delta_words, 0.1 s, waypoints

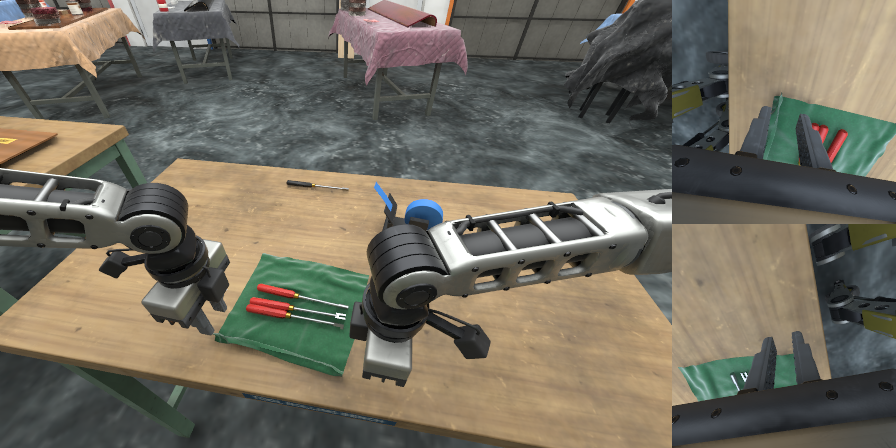R 63 414 165, 0 100 0, -20 0 -98, 20. L -197 415 232, 0 100 0, 22 0 98, 30. Base. Camera 1325, 0 68 73, 100 0 0

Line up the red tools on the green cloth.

R down 1 cw 1 L right 6 away 4 tipaway 0 open 3 B500500500
